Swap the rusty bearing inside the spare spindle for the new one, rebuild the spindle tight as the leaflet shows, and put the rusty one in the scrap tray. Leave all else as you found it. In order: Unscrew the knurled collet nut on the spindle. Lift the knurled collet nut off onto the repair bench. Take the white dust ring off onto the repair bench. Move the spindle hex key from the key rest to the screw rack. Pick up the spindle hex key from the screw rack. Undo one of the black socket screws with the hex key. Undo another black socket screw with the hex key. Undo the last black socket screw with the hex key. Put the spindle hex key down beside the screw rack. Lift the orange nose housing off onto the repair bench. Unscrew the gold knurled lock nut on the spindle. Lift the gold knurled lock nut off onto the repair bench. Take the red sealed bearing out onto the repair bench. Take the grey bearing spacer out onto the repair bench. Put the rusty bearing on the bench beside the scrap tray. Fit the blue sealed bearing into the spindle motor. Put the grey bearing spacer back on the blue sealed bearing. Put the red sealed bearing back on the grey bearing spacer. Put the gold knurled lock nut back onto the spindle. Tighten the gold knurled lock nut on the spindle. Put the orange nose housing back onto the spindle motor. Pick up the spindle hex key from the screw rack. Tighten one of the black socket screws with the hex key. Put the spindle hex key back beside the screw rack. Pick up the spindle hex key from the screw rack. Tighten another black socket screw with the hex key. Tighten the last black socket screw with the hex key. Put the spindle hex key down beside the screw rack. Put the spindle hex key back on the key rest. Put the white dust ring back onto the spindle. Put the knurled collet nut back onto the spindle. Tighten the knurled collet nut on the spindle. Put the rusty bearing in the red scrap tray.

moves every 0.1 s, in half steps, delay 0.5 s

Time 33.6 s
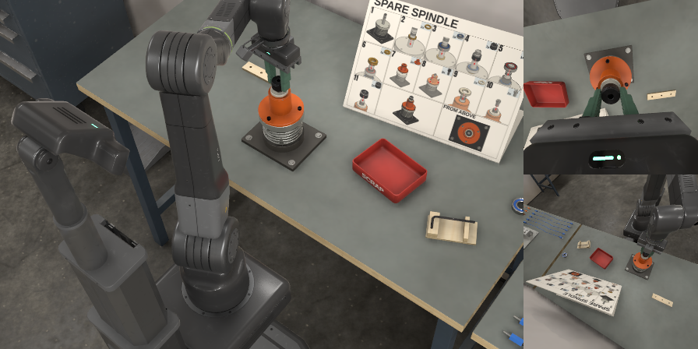C551 R487788545500600500421500562033e451695466

R502498496500380500500
R502498496500380500500
R502498496500382500500
R503498497500382500500
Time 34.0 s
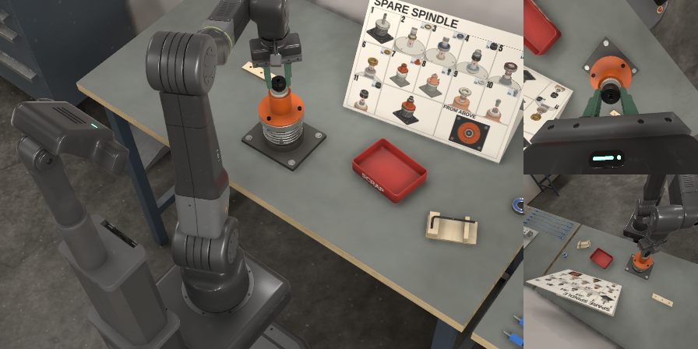C551 R486788545500600500403500478033e451695466

R503498497500380500500
R503498497502380499500
R503498497500380500500
R502498499500380500500
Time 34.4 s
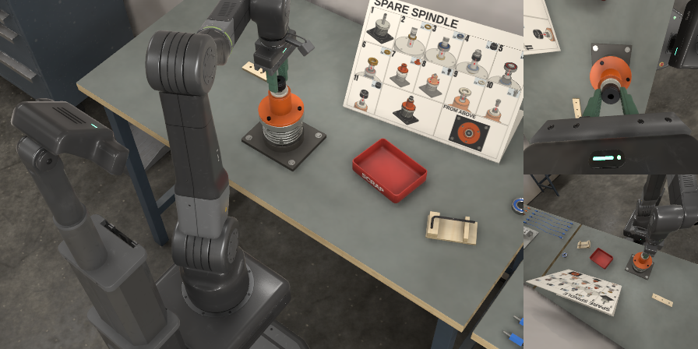C551 R486788545499600500456500410033e451695466

R502500499500408500500
R502500499500454500500
hold
hold
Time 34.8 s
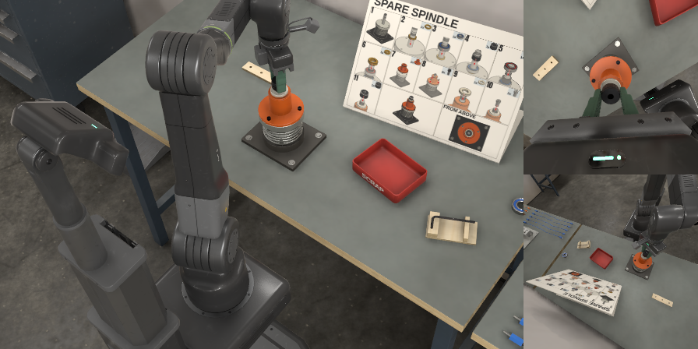C551 R486788545500600500541500409033e451695466

R502500499500500500514
R502500499500500500508
hold
hold
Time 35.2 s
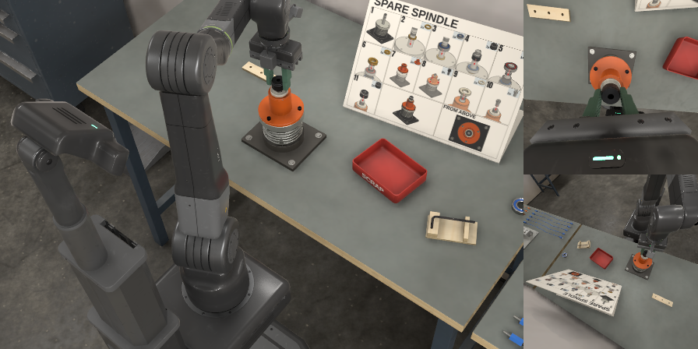C551 R486788544500600499588500452033e451695467

hold
hold
R499498498502508499500
R499498498502548499500
R500498497500590500500
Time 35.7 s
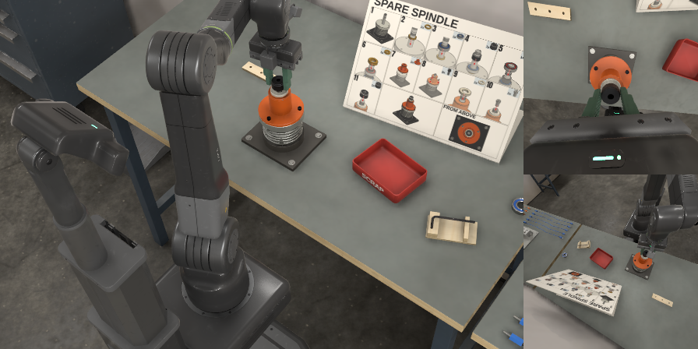C551 R486788544500600499588500452035e451695467

R502500499500610500500
R500500500500616500500
R499500498500616500500
R500498497500614500500
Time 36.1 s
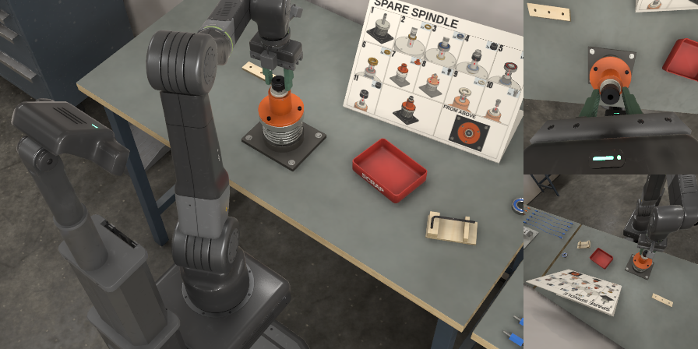C551 R487788545500600499588500452041e451695466

R502498499500614500500
R500500500500616500500
R499500498500616500500
R500500497500614500500
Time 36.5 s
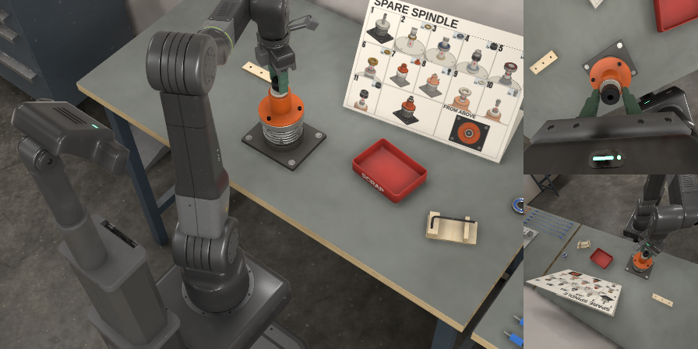C551 R487788545500600500540500408041e451695466

R500498497500614500500
R500498500500614500500
R500498500500614500500
R500500497500608500500
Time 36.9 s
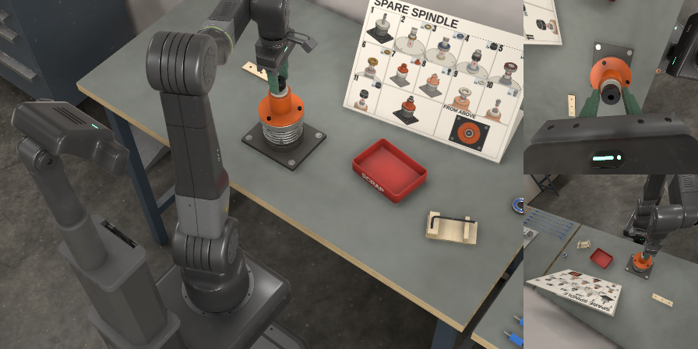C551 R487788545500600500457500410041e451695466

R500500497500568500500
R499500498500524500500
hold
hold
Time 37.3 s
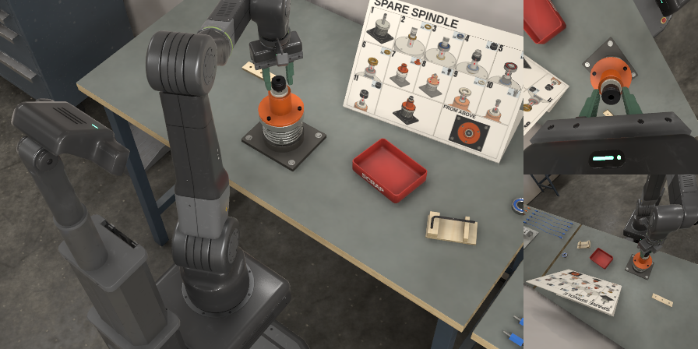C551 R487788545500600500401500484041e451695466

R502498499500500500460
hold
hold
R499500498
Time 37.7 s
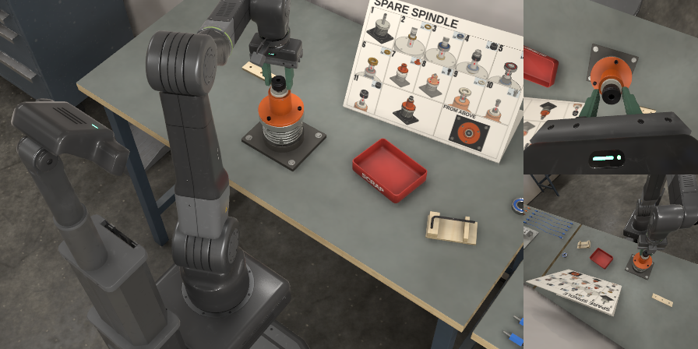C551 R487788544500600500406500534041e451695466

hold
hold
R500500497500492500500
R500500497500452500500
R500500497500410500500
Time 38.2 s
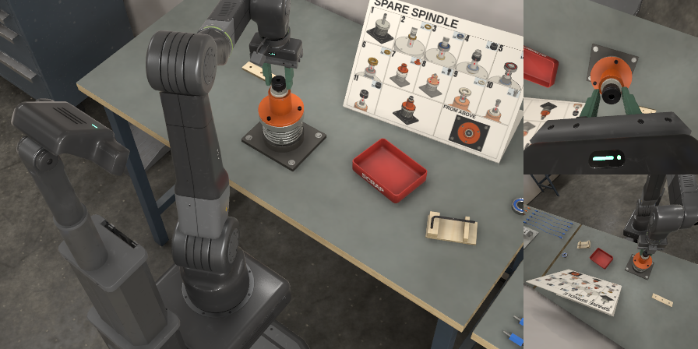C551 R486788545500600500406500535034e451695466

R500500497500390500500
R500500497500386500500
R500500497500384500500
R500500497500384500500
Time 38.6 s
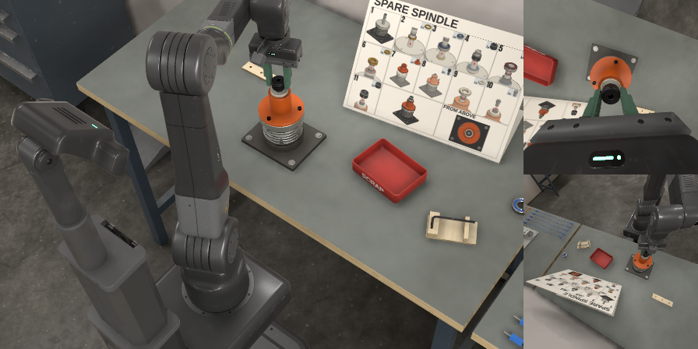C551 R486788545500600500405500533033e451695466

R500500497500386500500
R500500497500386500500
R502500499500384500500
R502500499500384500500
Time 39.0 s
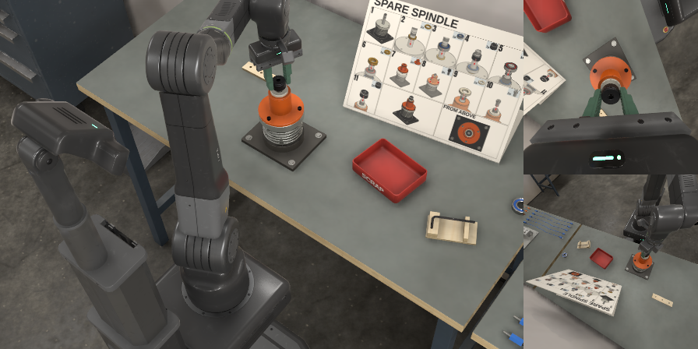C551 R486788545500600500408500460033e451695466

R502500499500386500500
R502500499500386500500
R500500497500384500500
R500498497500392500500
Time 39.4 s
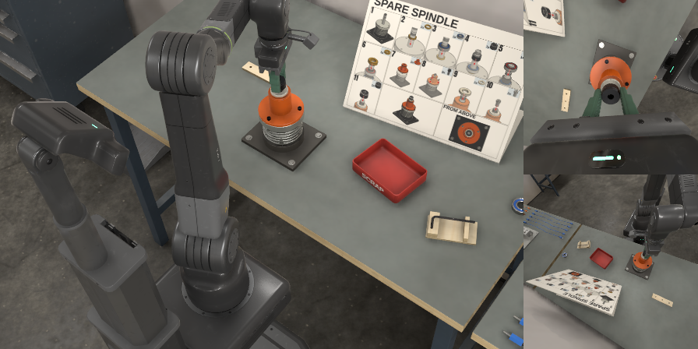C551 R486788545500600500481500402033e451695466

R500496497500432500500
R502492499
hold
hold
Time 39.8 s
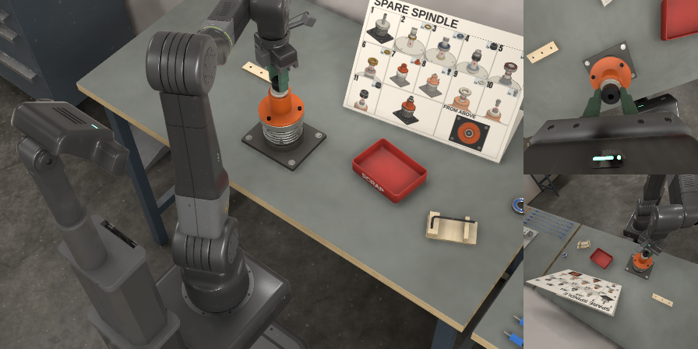C551 R487788545500600500561500421033e451695466

R500498497500500500500
hold
R500494497500502500500
R502476496500510500500
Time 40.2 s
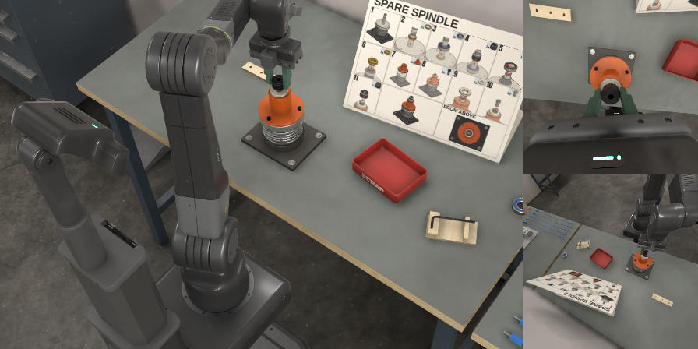C551 R487787545500600500588500452033e451695466

R504460492500520500500
R511464473500538500500
R518480453500558500500
R523502441500576500500
R525522437500590500500
R523536441500596500500
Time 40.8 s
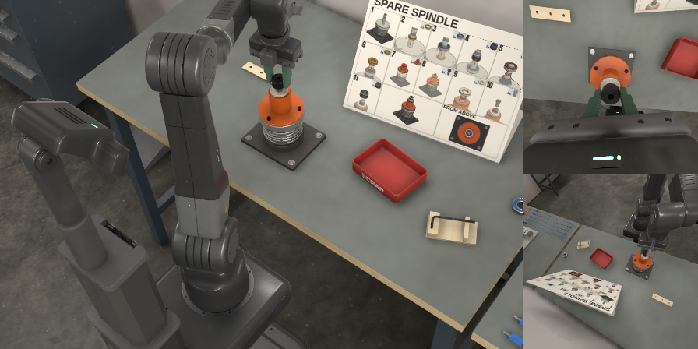C551 R487785544500600500586500449033e451695465

R523540447499596498500
R520544452499596498500
R516544457500596500500
R515546461500596500500
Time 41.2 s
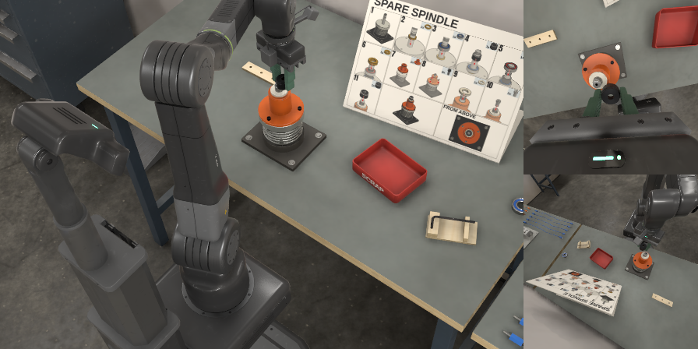C551 R490781536500600500559501419033e449694458

R514548464498598501500
R514550467498598501500
R513552468499596498500
R511556473499596498500
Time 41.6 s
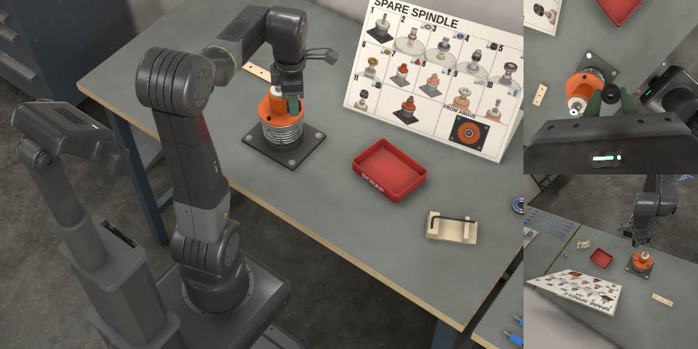C551 R495790524500600500491500400033e449694454

R509560474500596500500
R509562477500596500500
R509566479500598500500
R507574484500596500500
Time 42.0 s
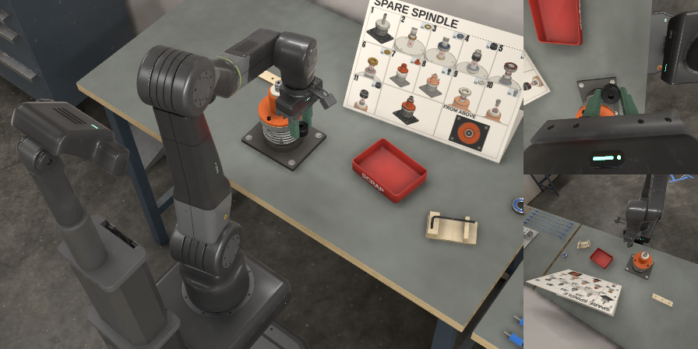C551 R498800517499600500427499431033e450694455

R504580486500590500500
R501572492500570500500
R500558497500546500500
R500538497500522500500
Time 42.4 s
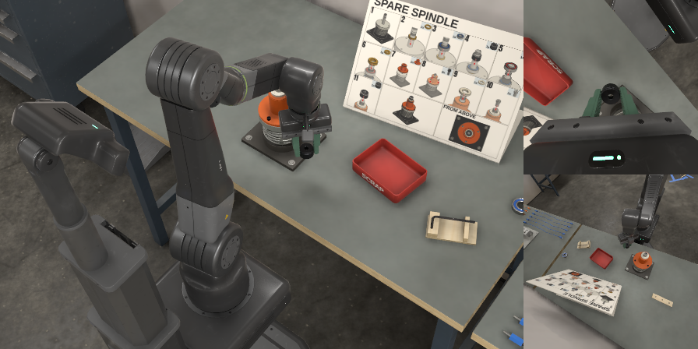C551 R500812512499600500401500487033e453694460

R499522498
R499510498
hold
hold
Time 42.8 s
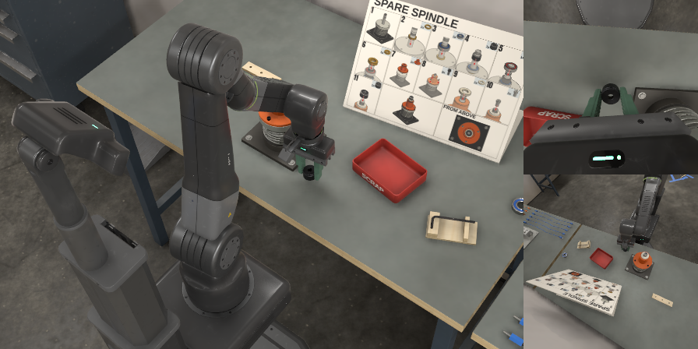C551 R502830508499600500418499557033e461697471

R500498500
hold
hold
hold
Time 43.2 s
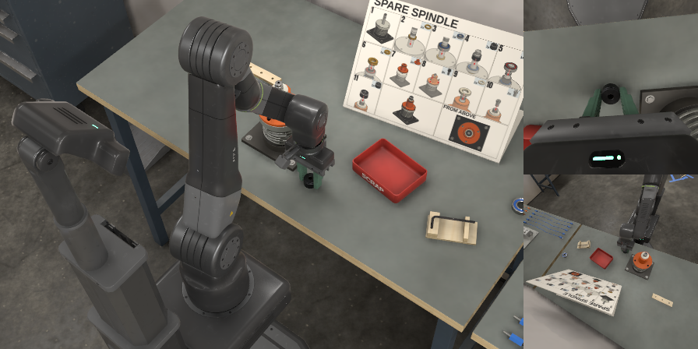C551 R502836508499600500424500565033e464699476

R499500498500500500525
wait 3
R499498498
R499478498
R500450500
R498418504
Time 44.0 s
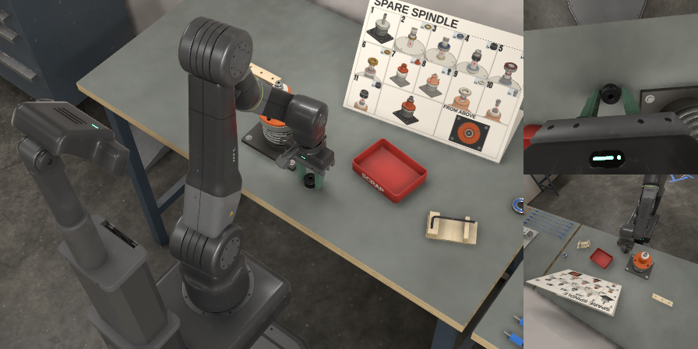C551 R502836508499600500424499564050e464699476

R496392511
R490378522
R486376533
R481380545
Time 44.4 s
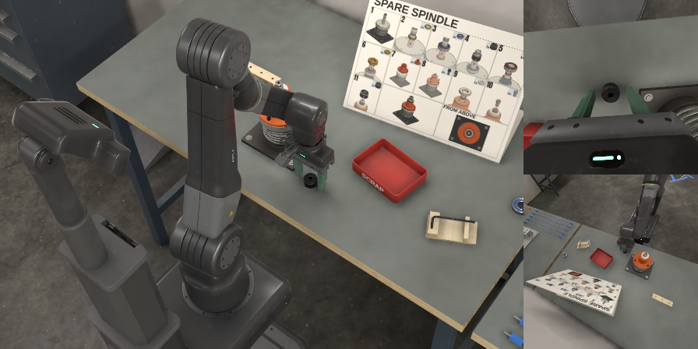C551 R502833508499600500424499564058e463699475

R477386556500500500500
R472394569
R466404578
R465424582
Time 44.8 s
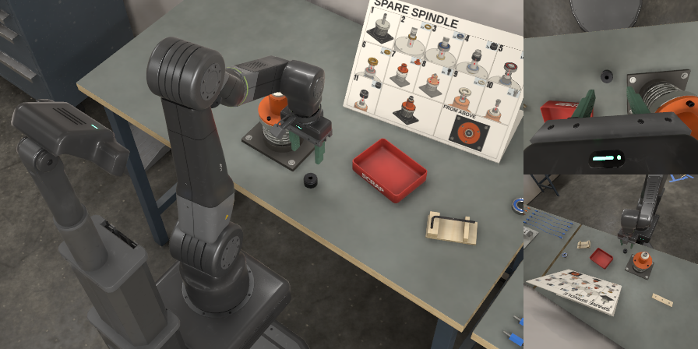C551 R501813511500600500423499564058e453694459

R465448582
R470484573
R477518559
R484548537
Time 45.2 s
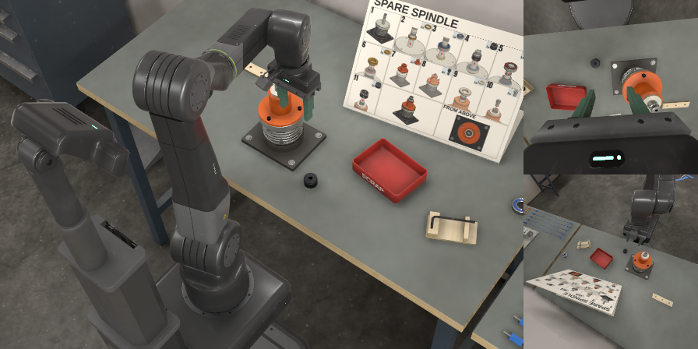C551 R495785524500600501424500564058e448694452

R491568518
R498564504
R500548500
R499526498
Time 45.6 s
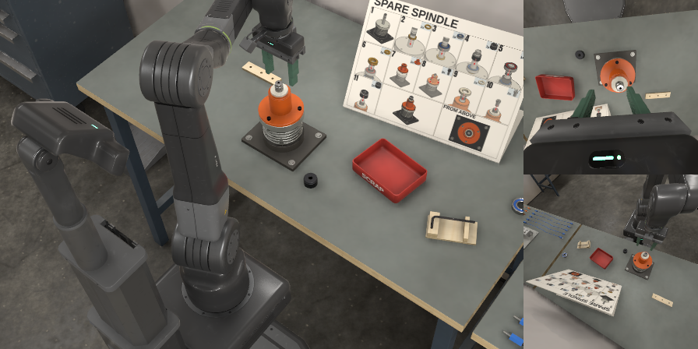C551 R489777539500600500424500564058e449694459

hold
R500500497
hold
R500500497500500500460
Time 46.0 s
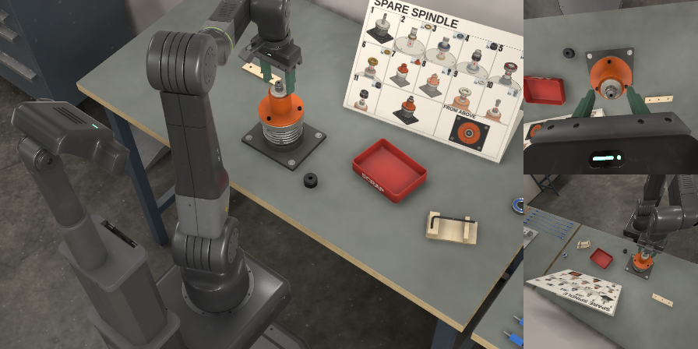C551 R487790545500600500424500564058e451695467

R499498498500500500460
R500498500500500500460
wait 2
R500500497500500500490
R500498497500500500490
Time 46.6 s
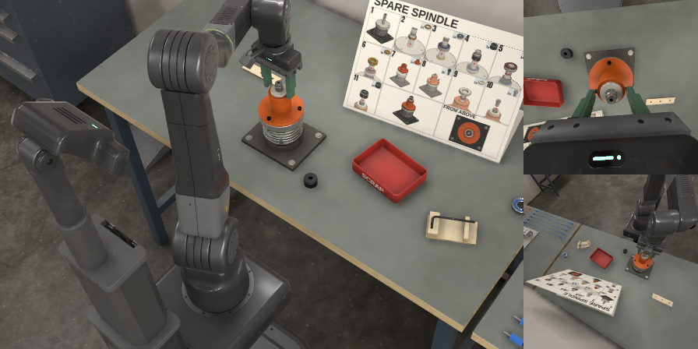C551 R487792544500600500424500564058e451696468

R500482497500500500490
R500458497
R493444498
R482442500
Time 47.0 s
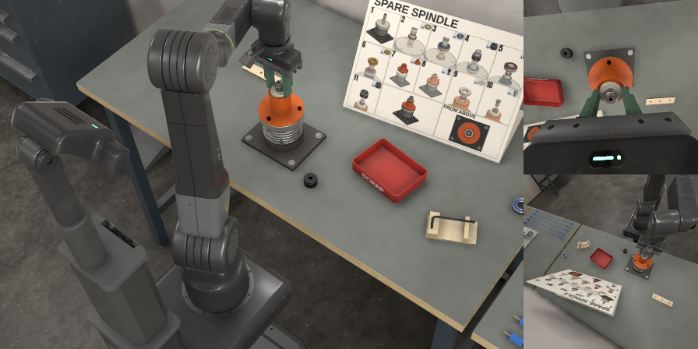C551 R487792545500600500424500564040e451696468

R457464502
R432496503
R412532504
R402560505
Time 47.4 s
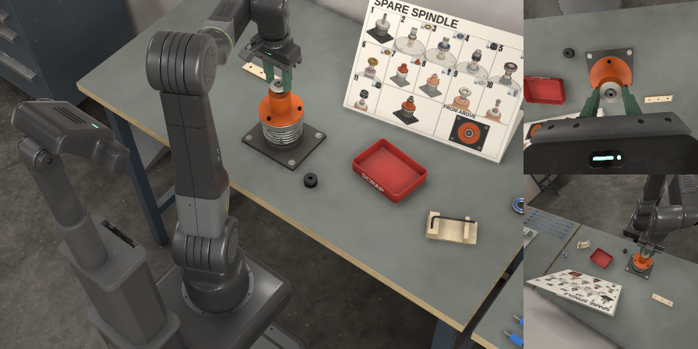C551 R487788545500600500424500564040e451695466

R405582505
R413596505
R427606504
R439612502
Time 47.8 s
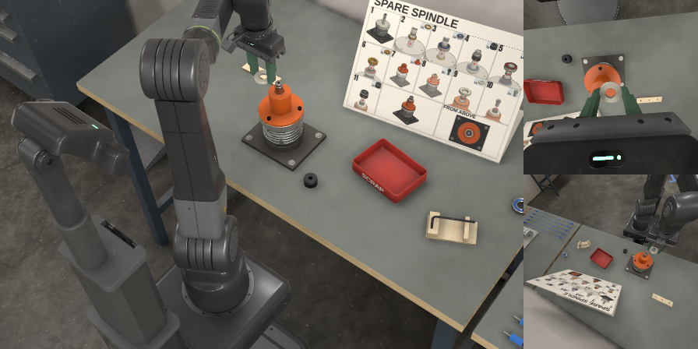C551 R478781545500600500424500564040e448695462

R453616500
R467616502
R482602500
R493582498500500500500
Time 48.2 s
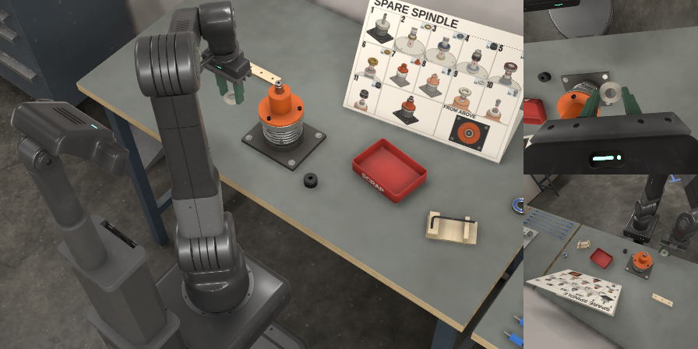C551 R456800546500600500424500564040e445695466

R500556497
R502534499
R502516499
hold
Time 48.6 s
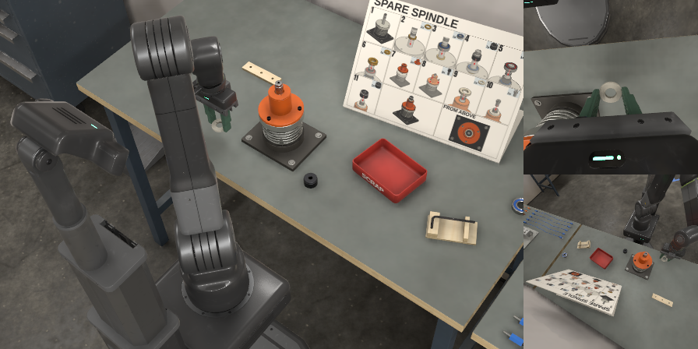C551 R446825547500600500424500564040e441699481

hold
R500500497500500500514
hold
hold
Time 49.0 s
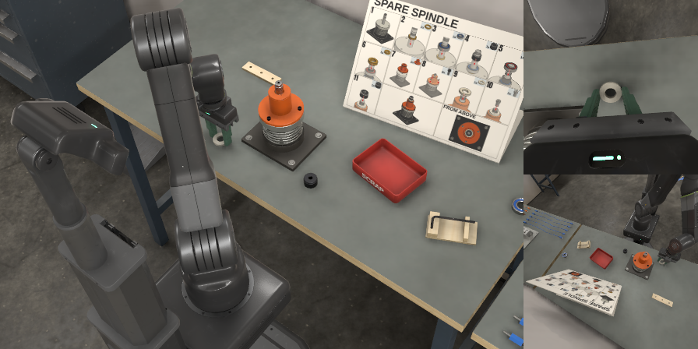C551 R446836547500600500424500564040e439703491

R502500499
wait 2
R502490499
R500464497501496502500
R505438493500490503500
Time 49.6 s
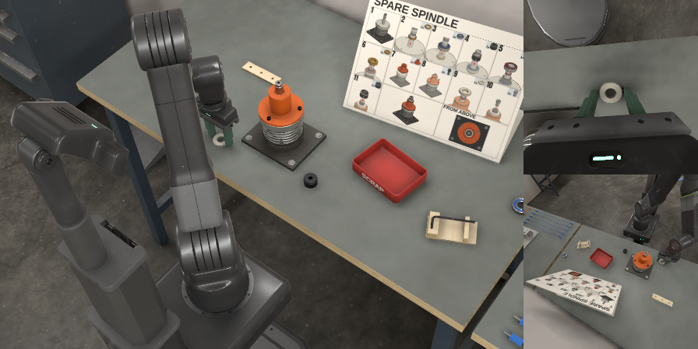C551 R446836547500600500424500564048e439704492

R513416484500480506500
R522408473499474508500
R535414458499470508500
R547426444498466510500
